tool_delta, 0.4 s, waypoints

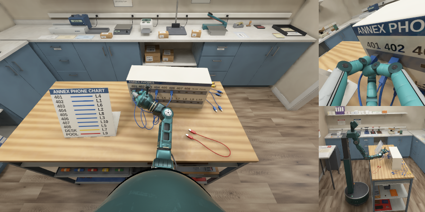R -144 527 549, -60 20 78, 60 75 27, 10, tips 0 -11 154, -9 -5 133, -16 9 155. Base. Head 0 50. Camera 688, 0 76 64, 100 0 0

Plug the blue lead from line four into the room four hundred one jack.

R503501504500500500490t500508496i500500500m513493494 B500500500
